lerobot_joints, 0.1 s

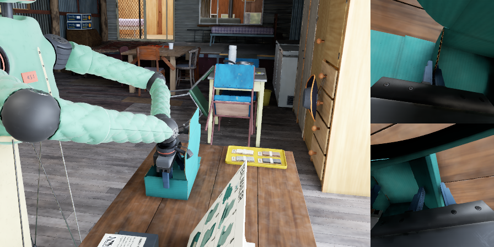R joints 87 37 -108 109 -97 63 -109, 696 -62 62, 0 15 -99, 4 -99 -15, 39. L joints 62 47 -88 119 36 -77 82, 698 158 21, 47 3 -88, 6 -100 0, 3. Torso joints 722. Base. Camera 1018 -1160 646, -22 93 -30, 97 23 1
{"right_j1.pos": 86.7, "right_j2.pos": 36.8, "right_j3.pos": -108.4, "right_j4.pos": 108.7, "right_j5.pos": -96.9, "right_j6.pos": 63.1, "right_j7.pos": -109.4, "right_grip.pos": 36, "left_j1.pos": 62.0, "left_j2.pos": 47.3, "left_j3.pos": -88.5, "left_j4.pos": 119.0, "left_j5.pos": 35.6, "left_j6.pos": -77.2, "left_j7.pos": 81.6, "left_grip.pos": 2, "t1.pos": 722.5, "forward.pos": 0.0, "left.pos": 0.0, "turn_left.pos": 0.0}

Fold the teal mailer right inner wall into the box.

{"right_j1.pos": 88.0, "right_j2.pos": 33.9, "right_j3.pos": -111.7, "right_j4.pos": 109.7, "right_j5.pos": -106.3, "right_j6.pos": 66.3, "right_j7.pos": -101.8, "right_grip.pos": 31, "left_j1.pos": 61.2, "left_j2.pos": 47.2, "left_j3.pos": -89.1, "left_j4.pos": 118.7, "left_j5.pos": 33.2, "left_j6.pos": -76.2, "left_j7.pos": 82.1, "left_grip.pos": 0, "t1.pos": 721.1, "forward.pos": 0.0, "left.pos": 0.0, "turn_left.pos": 0.0}
